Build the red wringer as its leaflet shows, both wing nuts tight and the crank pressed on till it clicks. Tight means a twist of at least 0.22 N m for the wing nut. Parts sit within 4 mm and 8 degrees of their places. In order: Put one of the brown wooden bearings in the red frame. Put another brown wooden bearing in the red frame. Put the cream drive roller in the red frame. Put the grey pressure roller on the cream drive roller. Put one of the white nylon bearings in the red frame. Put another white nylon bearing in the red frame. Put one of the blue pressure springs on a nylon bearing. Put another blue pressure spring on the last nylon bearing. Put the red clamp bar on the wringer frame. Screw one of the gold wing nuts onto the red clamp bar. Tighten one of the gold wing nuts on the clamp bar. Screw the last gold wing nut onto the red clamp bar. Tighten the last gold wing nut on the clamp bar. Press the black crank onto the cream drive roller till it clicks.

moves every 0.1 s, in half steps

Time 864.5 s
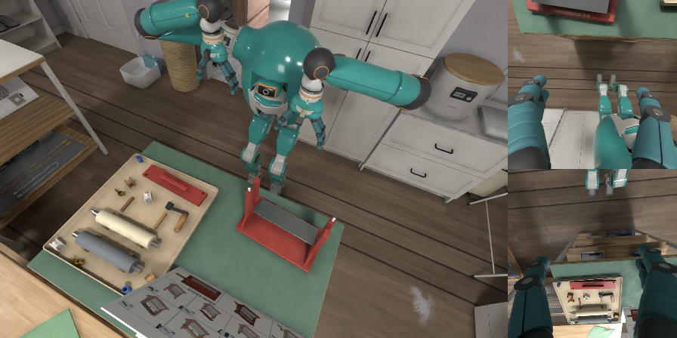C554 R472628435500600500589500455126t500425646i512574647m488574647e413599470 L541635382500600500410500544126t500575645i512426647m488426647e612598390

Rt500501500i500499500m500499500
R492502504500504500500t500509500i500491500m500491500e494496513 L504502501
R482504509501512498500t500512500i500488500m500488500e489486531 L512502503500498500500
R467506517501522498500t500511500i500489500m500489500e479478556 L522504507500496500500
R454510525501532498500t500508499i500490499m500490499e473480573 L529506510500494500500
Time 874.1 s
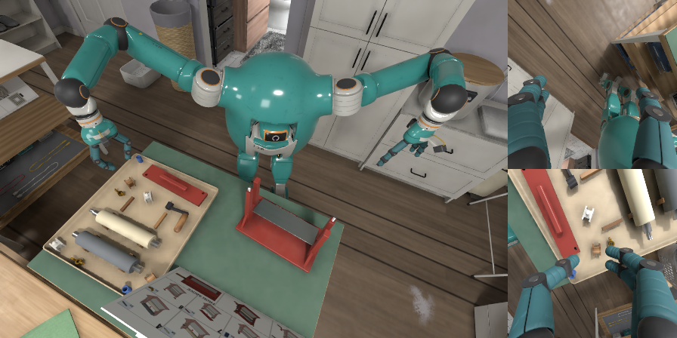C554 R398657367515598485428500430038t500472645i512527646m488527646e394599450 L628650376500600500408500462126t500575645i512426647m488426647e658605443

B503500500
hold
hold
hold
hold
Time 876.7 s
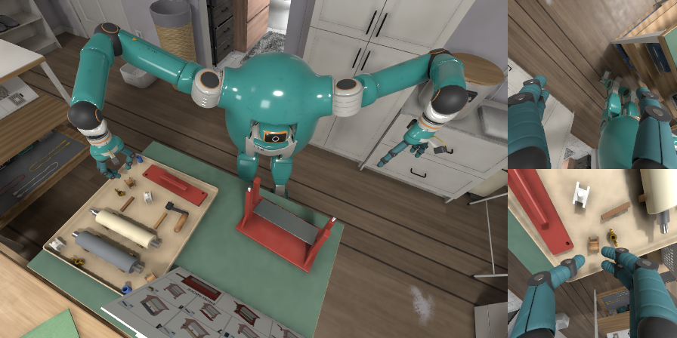C554 R396671366499600501428500430026t500479645i512522646m488522646e392598440 L628650376500600500408500462126t500575645i512426647m488426647e658605442

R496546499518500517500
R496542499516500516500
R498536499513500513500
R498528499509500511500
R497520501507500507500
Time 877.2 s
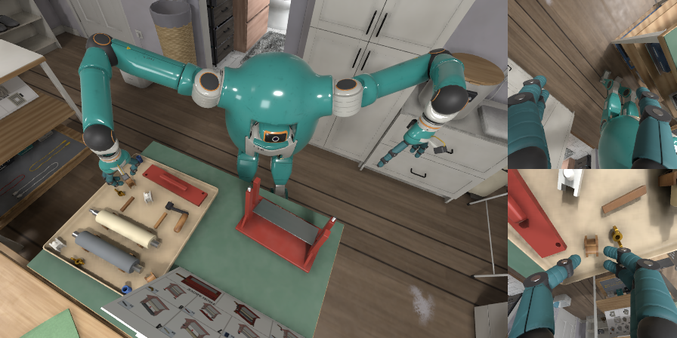C554 R395680366487598514428500430033t500474645i512524647m488524647e389601429 L628650376500600500408500462126t500575645i512426647m488426647e658605442

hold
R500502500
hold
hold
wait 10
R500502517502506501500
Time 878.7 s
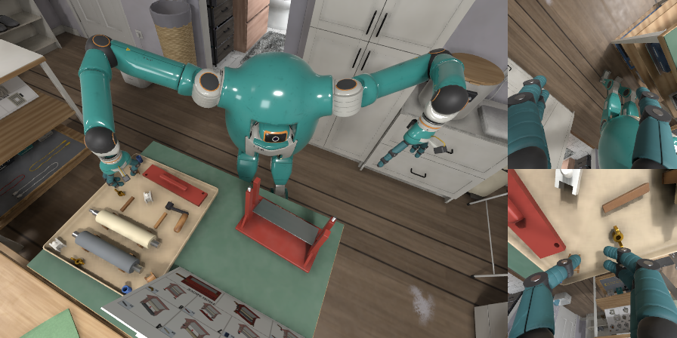C554 R395681367486598515428500431033t500474645i512524647m488524647e389602428 L628650376500600500408500462126t500575645i512426647m488426647e658605442

R500504536502512501500
R502504544500514500500
R502502544498514499500
R503502543500514500500
R502504540500512500500e508494534
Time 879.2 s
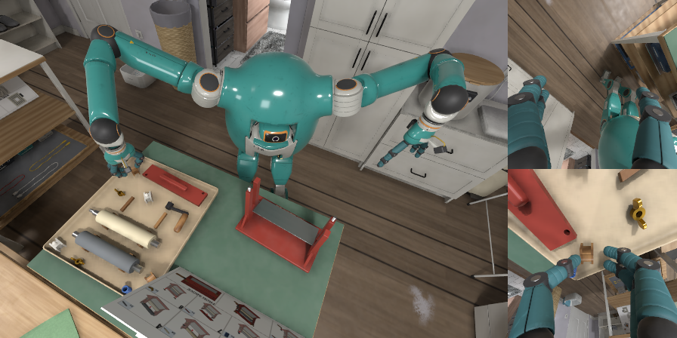C554 R395682378488598516420500440033t500474645i512524647m488524647e391598437 L628650376500600500408500462126t500575645i512426647m488426647e658605442

R500502524500508500500
hold
hold
hold
R500502500
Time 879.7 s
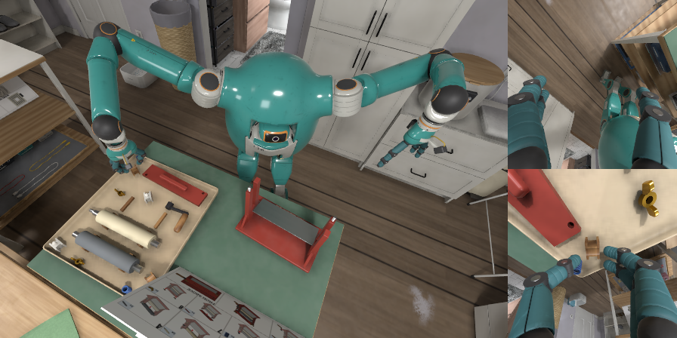C554 R395682381488598517418500443033t500474645i512524647m488524647e392598440 L628650375500600500408500462126t500575645i512426647m488426647e658605442

R500506500
R500510500
R500510500
R500510500
R500512500
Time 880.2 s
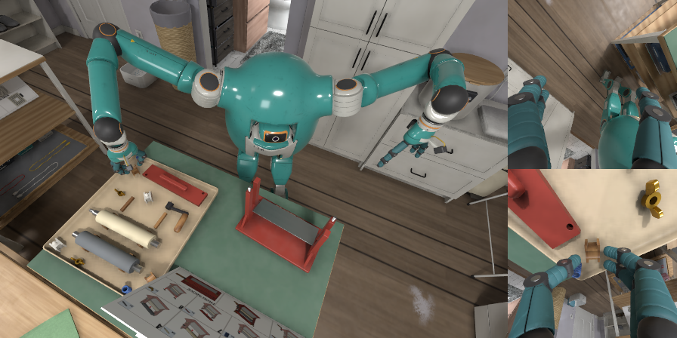C554 R395684381488598517418500443033t500474645i512524647m488524647e392598439 L628650376500600500408500462126t500575645i512426647m488426647e658605442

R500512500
R500512500
R500512500
R500510500
R500510500
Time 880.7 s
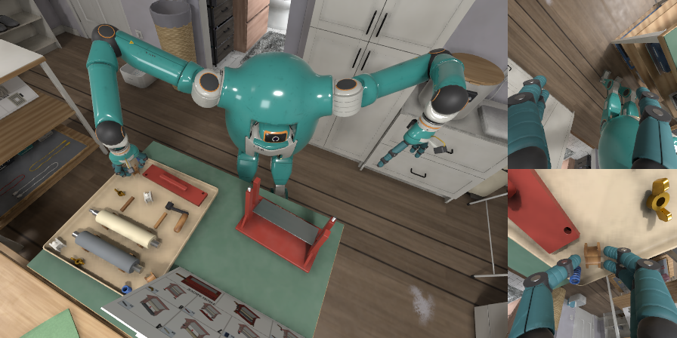C554 R395688381488598517418500443033t500474645i512524647m488524647e391598437 L628650376500600500408500462126t500575645i512426647m488426647e658605442

R500508500
hold
hold
R500500500i500499500m500499500
Rt500509500i500495500m500495500
Rt500511500
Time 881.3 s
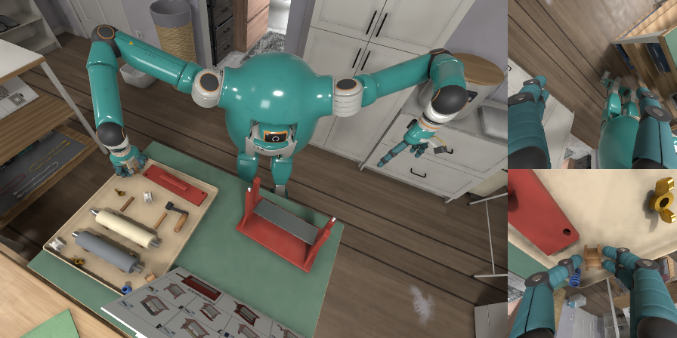C554 R395689381488598517418500443026t500478645i512522647m488522647e391598437 L628650376500600500408500462126t500575645i512426647m488426647e658605442

Rt500505500i500495500m500495500
Rt500504500i500495500m500495500
Rt500504499i500497499m500497499
Rt500511496i500493497m500493497
Rt500516493i500489496m500489496
Rt500516493i500488496m500488496
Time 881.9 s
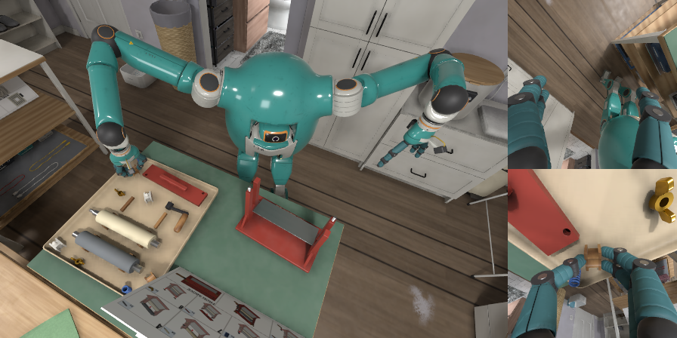C554 R395689381488598517418500443018t500483645i512519646m488519646e391598437 L628650376500600500408500462126t500575645i512426647m488426647e658605442

Rt500516493i500488496m500488496
hold
hold
R500484500
R500466500
R505450496500496500500
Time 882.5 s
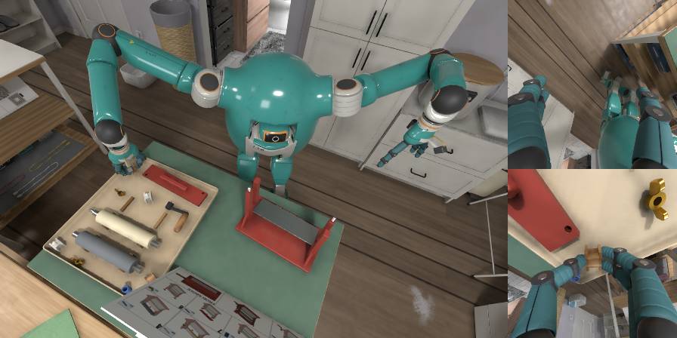C554 R395685381488598517418500443018t500484645i512519646m488519646e392598439 L627650375500600500408500462126t500575645i512426647m488426647e658605442

R512440489500492500500
R521438483499490497500
R528442476498486496500
R536450469498482496500
R543456464498478496500
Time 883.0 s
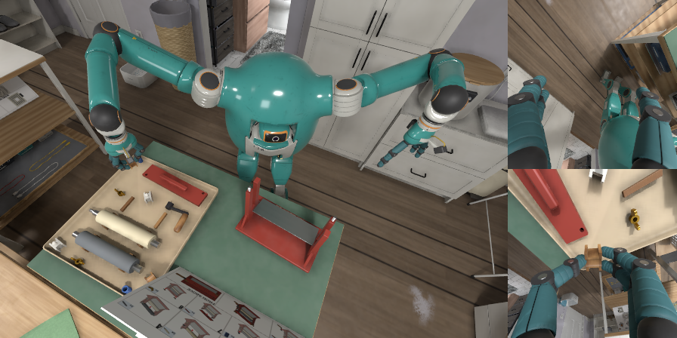C554 R401669375488598514425500433018t500484645i512519646m488519646e392598439 L628650376500600500408500462126t500575645i512426647m488426647e658605442

R547458459498476496500
R551460457498474496500
R551462457496474495500
R551462457496474495500
R551462460497474498500
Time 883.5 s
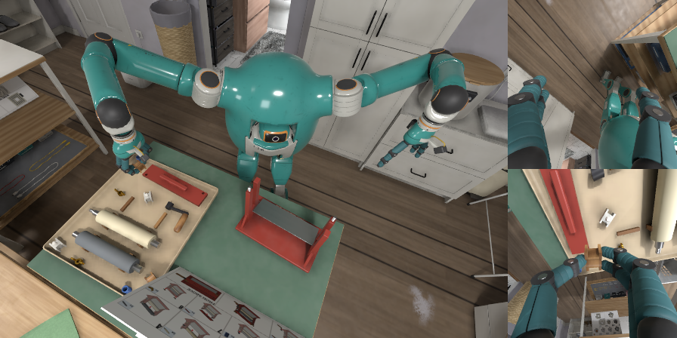C554 R415658364490599508444501417018t500484645i512519646m488519646e389601426 L628650376500600500408500462126t500575645i512426647m488426647e658605442

R556462460497472498500
R558464464499470497500
R560464468499468497500
R561464471498466499500
R561464474499466502500e515500431
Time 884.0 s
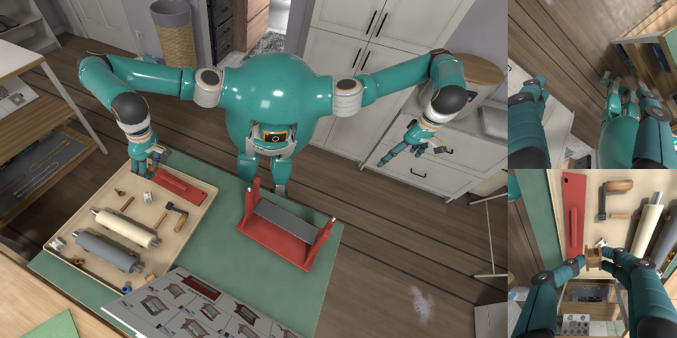C554 R431648354489599503471500404018t500484645i512519646m488519646e390604408 L627650376500600500408500462126t500575645i512426647m488426647e658605442

R562466476499466502500e522494431
R562464476500464500500
R562466476502464501500
R563466475502466501500e535486434
R564466476500466500500e542474441
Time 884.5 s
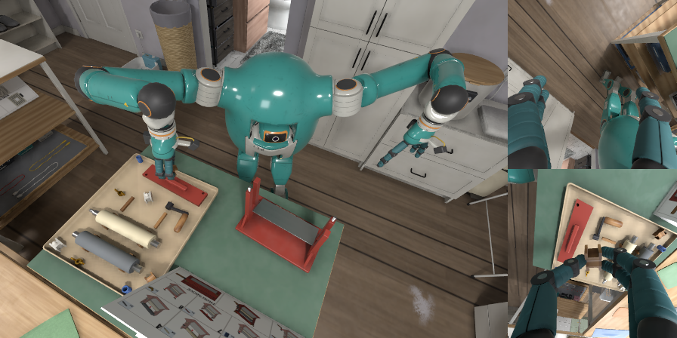C554 R449638347488599500504500400018t500484645i512519646m488519646e398602389 L627650376500600500408500462126t500575645i512426647m488426647e658605442

R564464476499464502500e542466451
R565468479499464502500e545460458
R566470481499464502500e545458465
R568476485499464502500e549454470
R570482489499464502500e549458473
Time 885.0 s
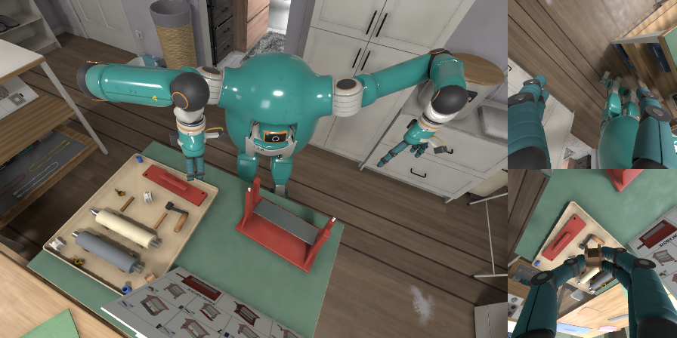C554 R467630342487599495537500407018t500484645i512519646m488519646e411591378 L627650376500600500408500462126t500575645i512426647m488426647e658605442

R572488493498466503500e549468470
R574494497498466503500e551480464
R575498500496466502500e549486466
R574502501496464502500
R577506501498464503500
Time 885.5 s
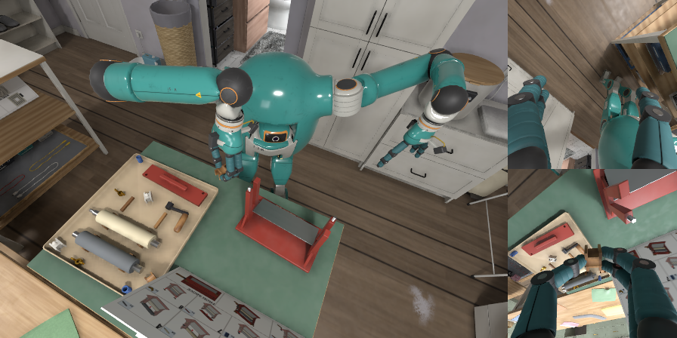C554 R488628341486598488566500425018t500484645i512519646m488519646e425585368 L627650376500600500408500462126t500575645i512426647m488426647e658605442

R578508499498466503500
R569512498497468501500
R557512495497472501500
R542512492500478500500
R531512494500484500500
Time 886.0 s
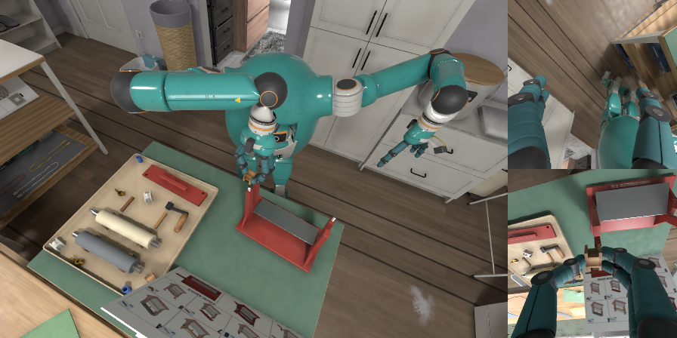C554 R505631340489598483584500446018t500484645i512519646m488519646e438586360 L628650376500600500408500462126t500575645i512426647m488426647e658605442

R515508496500492500500
hold
hold
R499500502498500499500
hold
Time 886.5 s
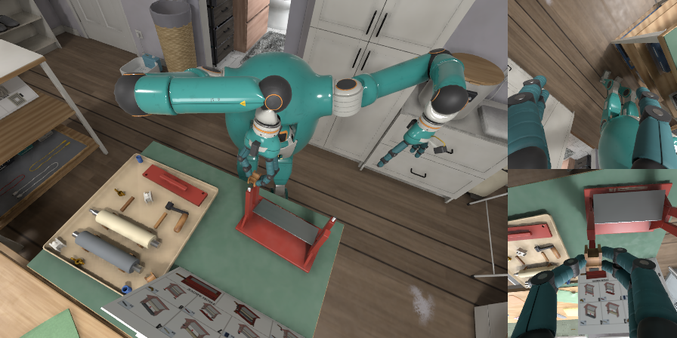C554 R507632339489598482586500449018t500484645i512519646m488519646e440586360 L627650376500600500408500462126t500575645i512426647m488426647e658605442

R500500500
hold
R498504499501500498500
R497506501499498497500
R496510502
R498512503
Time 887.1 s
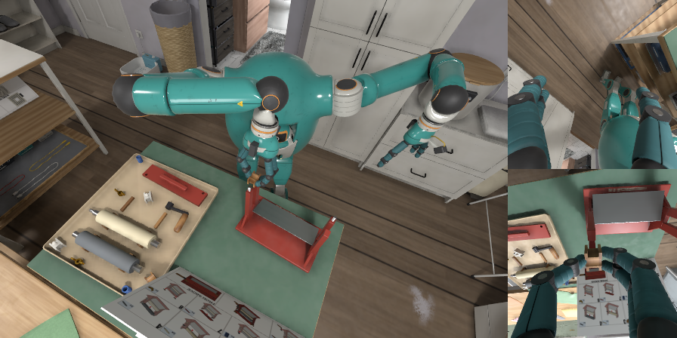C554 R506633339491598481587498450018t500484645i512519646m488519646e438587360 L627650376500600500408500462126t500575645i512426647m488426647e658605442

R500514500e496498502
R500514500e496498502
R500512500
R500512500
R500510500
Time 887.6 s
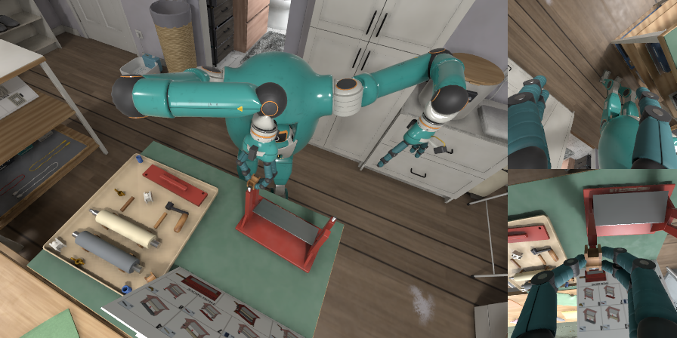C554 R506637340491598481587498450018t500484645i512519646m488519646e438588360 L627650376500600500408500462126t500575645i512426647m488426647e658605442

R500508500
hold
hold
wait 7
R498502499
R498504499t500515494i500487495m500487495
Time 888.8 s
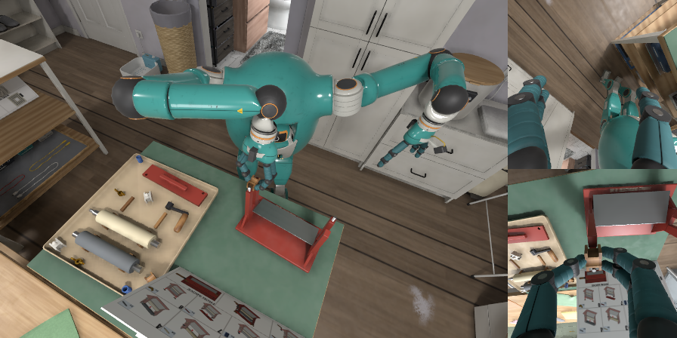C554 R506638339491598481587498450018t500484645i512519646m488519646e438588359 L628650376500600500408500462126t500575645i512426647m488426647e658605442

R500506500
R500506500
R500506500
R500506500
R500508500
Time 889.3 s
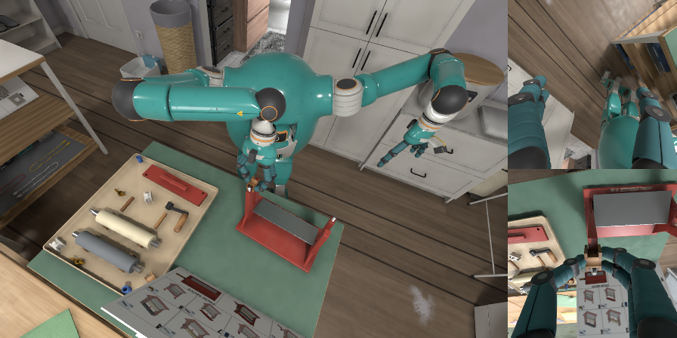C554 R506640339491598481587499450018t500484645i512518646m488518646e437589359 L628650376500600500408500462126t500575645i512426647m488426647e658605442

R500508500
R500506500
R500504500
R502504501
R502504501
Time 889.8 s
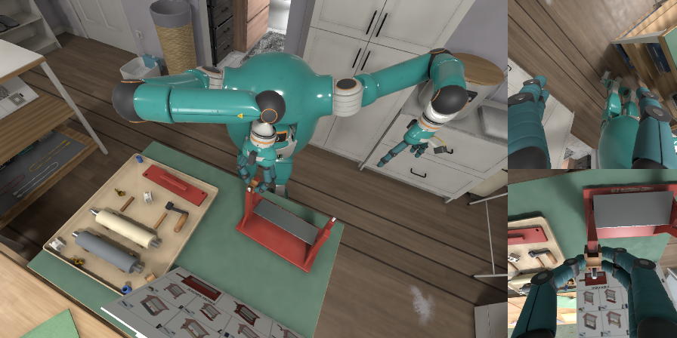C554 R506641340491598481587499450018t500484645i512518646m488518646e437590359 L628650376500600500408500462126t500575645i512426647m488426647e658605442

R501504498
hold
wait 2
R500502500
R499504502
R499506502
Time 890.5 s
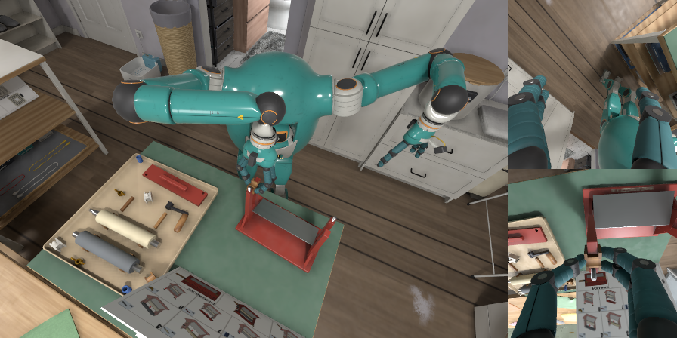C554 R506642339491598481587499450018t500484645i512518646m488518646e437590358 L628650376500600500408500462126t500575645i512426647m488426647e658605442

R500510500
R500512500
R500512500
R500512500
R500512500
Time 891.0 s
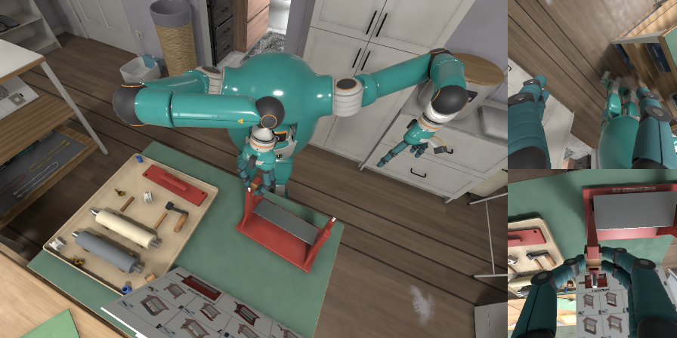C554 R506645339491598481587499450018t500484645i512518646m488518646e437592358 L628650376500600500408500462126t500575645i512426647m488426647e658605442

R500510500
R500510500
R500512500
R500512500
R500512500
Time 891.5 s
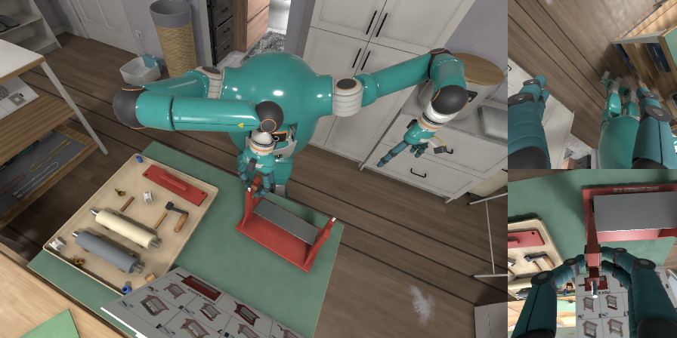C554 R506648339491598481587498450018t500484645i512518646m488518646e437593357 L628650376500600500408500462126t500575645i512426647m488426647e658605442

R500512500
R500510500
R500510500
R500512500
R500512500
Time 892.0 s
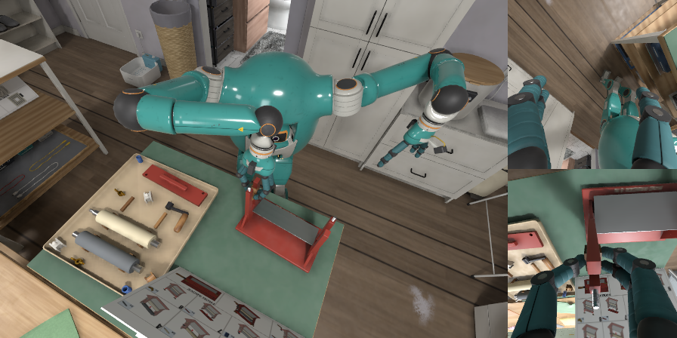C554 R506652339491598481587499450018t500484645i512518646m488518646e437595356 L628650376500600500408500462126t500575645i512426647m488426647e658605442

R500512500
R500512500
R500512500
R500510500
R500510500
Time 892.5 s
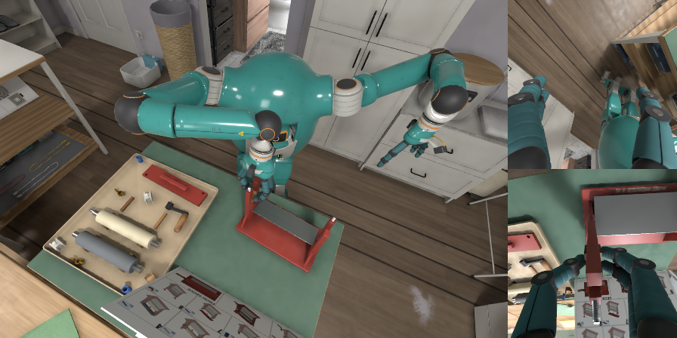C554 R506655339491598481587498450018t500484645i512518646m488518646e437597356 L628650376500600500408500462126t500575645i512426647m488426647e658605442

R500512500
R500512500
R500512500
R500512500
R500512500
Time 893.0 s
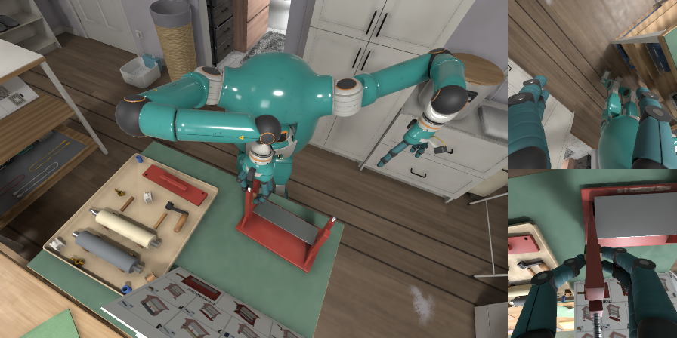C554 R506658339491598481587499450018t500484645i512518646m488518646e437598355 L628650376500600500408500462126t500575645i512426647m488426647e658605442

R500510500
R500510500
R498510499
R498510499
R500508500
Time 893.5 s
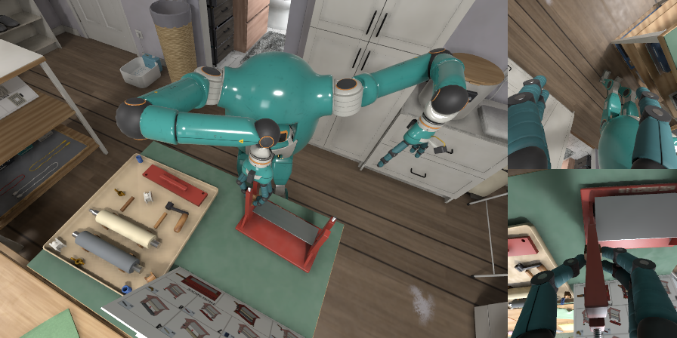C554 R506661339491598481587498450018t500484645i512518646m488518646e437600354 L628650376500600500408500462126t500575645i512426647m488426647e658605442

R500508500
hold
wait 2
Rt500509497i500492498m500492498
Rt500502500i500499500m500499500
Rt500499500i500501500m500501500
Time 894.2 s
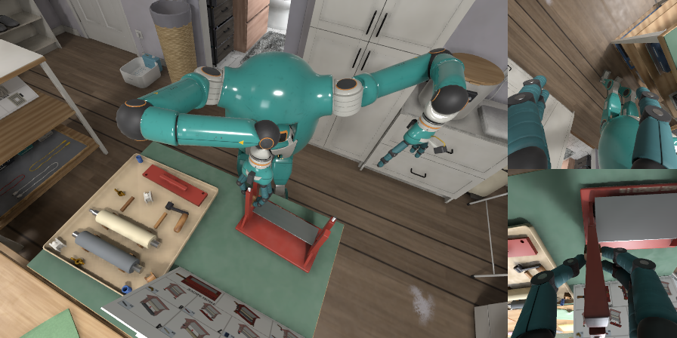C554 R506662339491598481587499450019t500483645i512519647m488519647e437600354 L628650376500600500408500462126t500575645i512426647m488426647e658605442

Rt500498500i500502500m500502500
Rt500497499i500503499m500503499
Rt500494500i500505500m500505500
Rt500494500m500504500
Ri500502500m500502500
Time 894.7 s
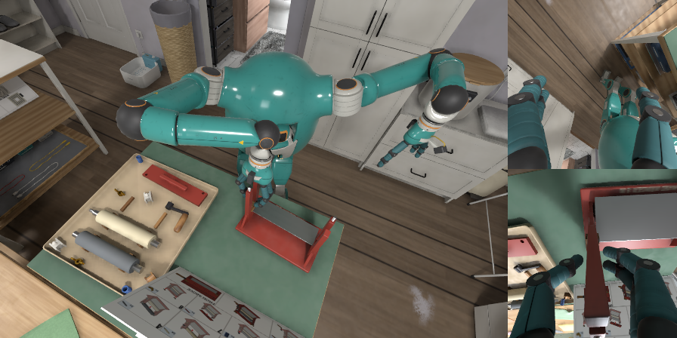C554 R506662339491598481587499450030t500477645i512524646m488524646e437600354 L628650376500600500408500462126t500575645i512426647m488426647e658605442

hold
hold
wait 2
R500484500e501484506
R502464501
R503444502
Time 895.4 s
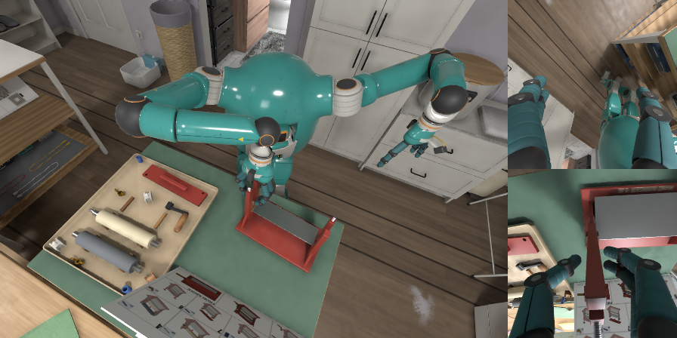C554 R506658339491598481587498450032t500475645i512524646m488524646e437597355 L627650375500600500408500462126t500575645i512426647m488426647e658605442

R502430504
R502424504
R501424503
R497430501500500500500
R494438498
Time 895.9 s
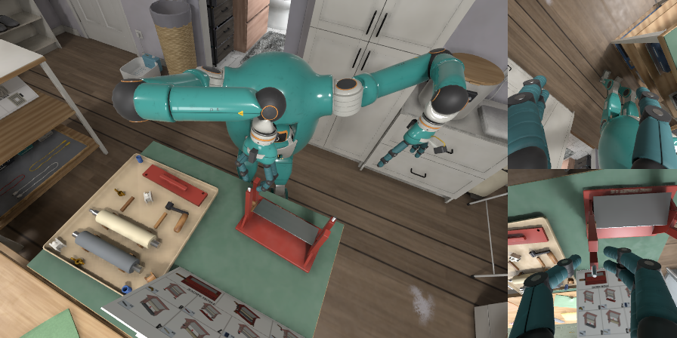C554 R506638340491598481587498450032t500475645i512524646m488524646e437589359 L628650376500600500408500462126t500575645i512426647m488426647e658605442

R494454498
R494468498e499482512
R497484498
R500494500
R502498501
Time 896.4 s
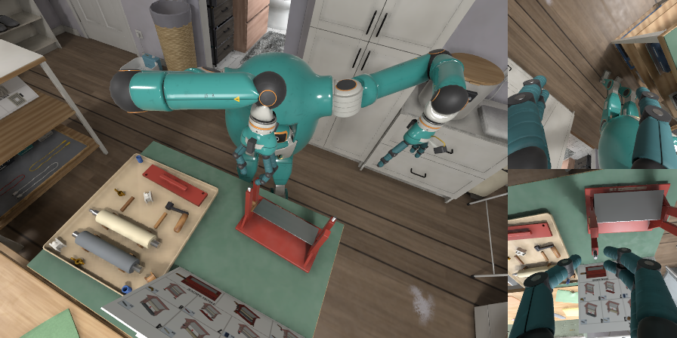C554 R505630340491598481587498450032t500475645i512524646m488524646e437585361 L628650376500600500408500462126t500575645i512426647m488426647e658606442

hold
hold
hold
R484500499501506498500
R463500497505514496500
R443498495506522494500
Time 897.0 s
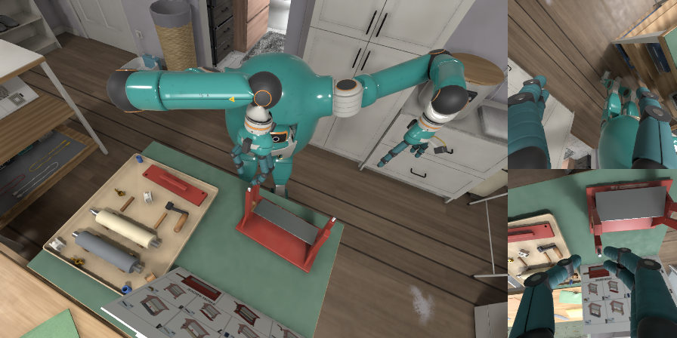C554 R502631340491598483584498446032t500475645i512524646m488524646e434586362 L628650376500600500408500462126t500575645i512426647m488426647e658605442

R430498494509528494500
R425498493510532492500
R425500493510532492500
R427502490507532493500e447510536
R431504488507532493500
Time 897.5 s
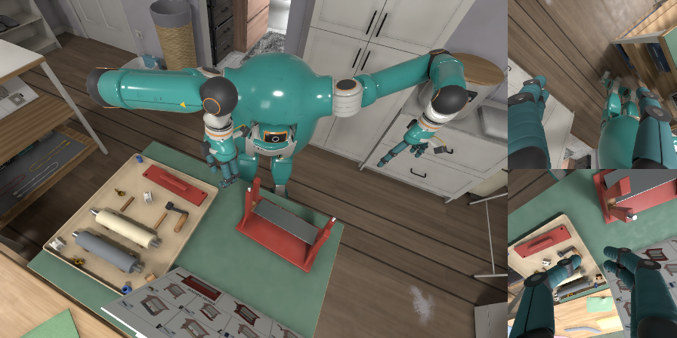C554 R482630338495600493565498424032t500475645i512524646m488524646e418590371 L628650376500600500408500462126t500575645i512426647m488426647e658605442

R435506485506532492500
R439512483506532492500
R444514479504532491500
R450516478504532491500
R452520475501532491500
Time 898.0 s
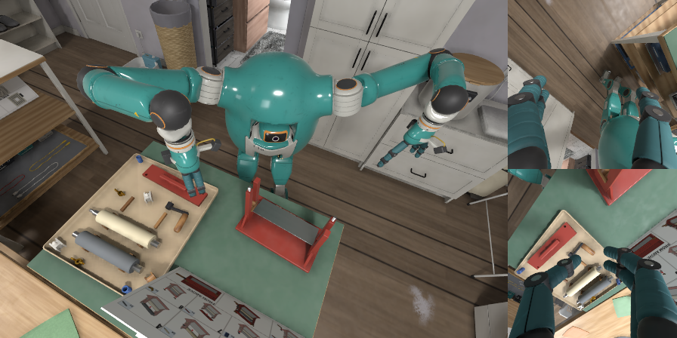C554 R466634333503600499538498408032t500475645i512524646m488524646e407595379 L627650376500600500408500462126t500575645i512426647m488426647e658605442

R453522473499532490500
R456522473499534490500
R458522472499534490500
R458522472499532490500
R458522472501532488500
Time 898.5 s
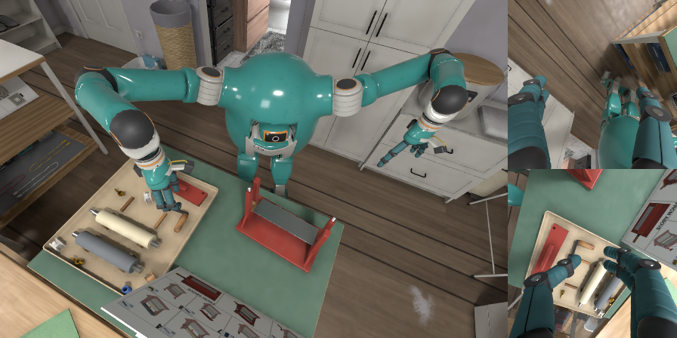C554 R454640325512599496507496400032t500475645i512524646m488524646e401599384 L628650376500600500408500462126t500575645i512426647m488426647e658605442

R456522473501534488500
R454522472501534491500e488506518
R457524471501532491500
R460524470499532490500
R461528469499532490500
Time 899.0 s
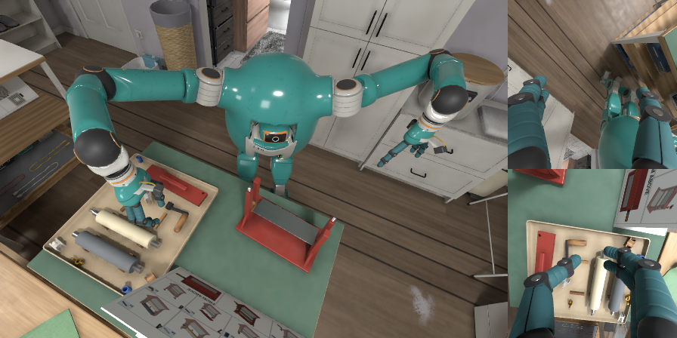C554 R442646317521598492475498403032t500475645i512524646m488524646e398602388 L628650376500600500408500462126t500575645i512426647m488426647e658605442

R466530465498530492500
R472534462498530492500
R476536460497528491500
R480540458496528492500
R484544456496526495500
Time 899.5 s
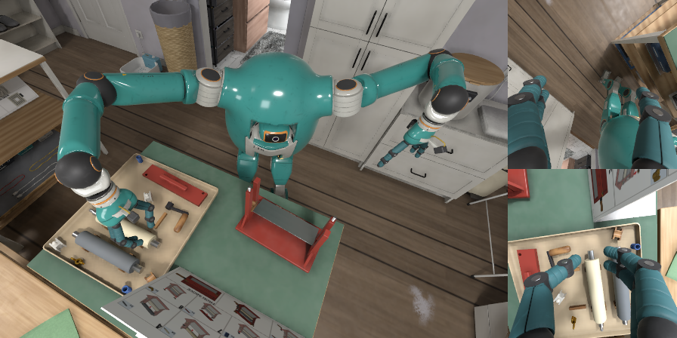C554 R434656306526595484449499414032t500475645i512524646m488524646e398606387 L628650376500600500408500462126t500575645i512426647m488426647e658605442

R487548451496524495500
R491550448494524494500
R494546452494522494500e510512478
R496542456496518495500
R495532465495514497500
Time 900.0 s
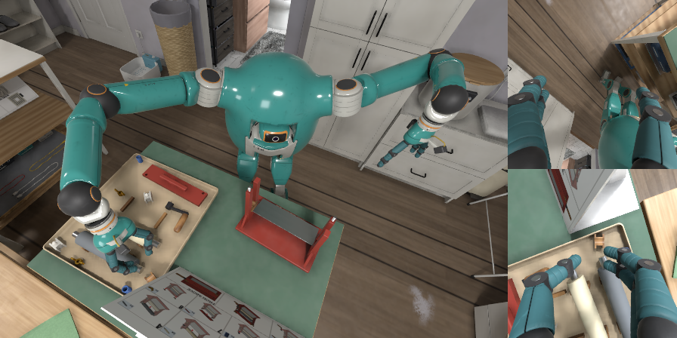C554 R432668293527593476432500427032t500475645i512524646m488524646e401611380 L627650376500600500408500462126t500575645i512426647m488426647e658605442

R496524478497510498500
R498510489498506499500
R501504496
hold
hold
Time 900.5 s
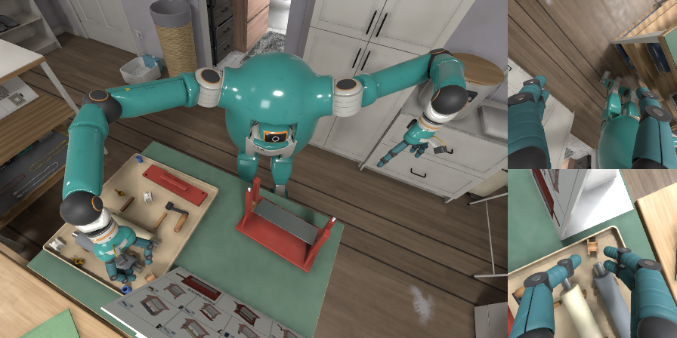C554 R431672289526593473429500430032t500475645i512524646m488524646e401613378 L628650376500600500408500462126t500575645i512426647m488426647e658605442

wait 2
R500502500
R501506498
R502510497
R502510497
R502510497
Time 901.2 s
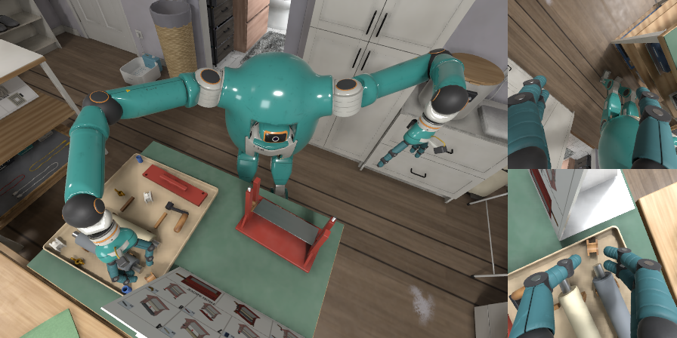C554 R432674289526593473429500430032t500475645i512524646m488524646e402614378 L628650376500600500408500462126t500575645i512426647m488426647e658605442

R504510498
R505510496500498500500
R502510497
R502512497
R502512497
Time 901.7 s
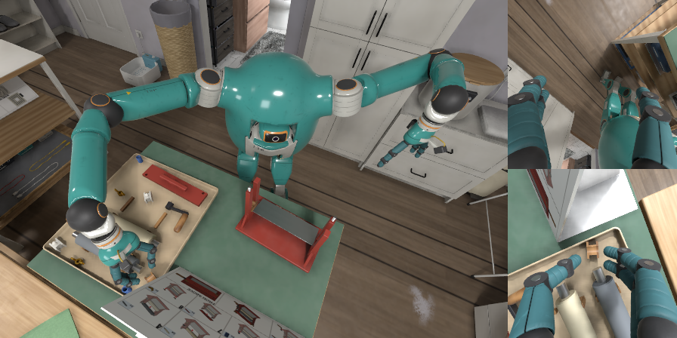C554 R433677288527593473429500429032t500475645i512524646m488524646e402615376 L628650376500600500408500462126t500575645i512426647m488426647e658605442

R502512497
R502510497
R502510497500498500500
R502510497
R505510496
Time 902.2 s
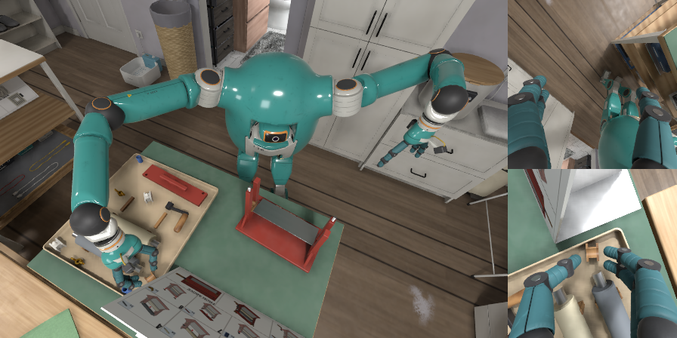C554 R433680287527593474430500429032t500475645i512524646m488524646e403617375 L628650376500600500408500462126t500575645i512426647m488426647e658605442

R504510498
R501512498
R501512498
R502510497
R502510497
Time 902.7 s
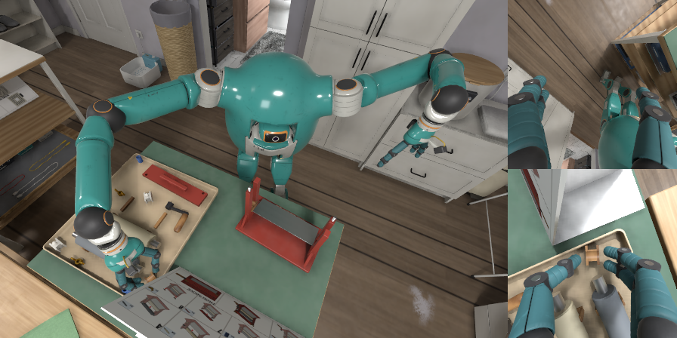C554 R434683286527593474430500429032t500475645i512524646m488524646e403618374 L628650376500600500408500462126t500575645i512426647m488426647e658605442

R501512498
R501512498
R501510498
R501510498
R501512498
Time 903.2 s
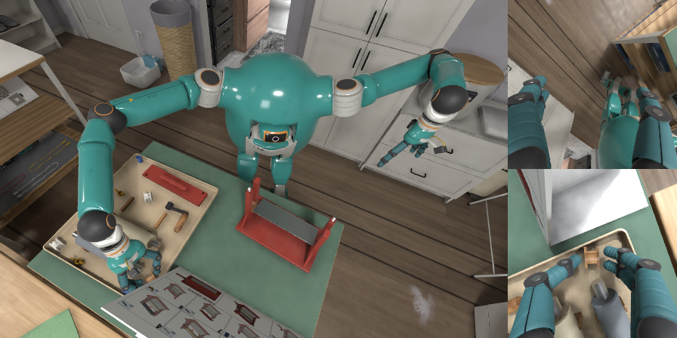C554 R434686286527593474430500429032t500475645i512524646m488524646e404619374 L628650376500600500408500462126t500575645i512426647m488426647e658605442

R501512498
R500512500
R500510500
R502506501
R502504501
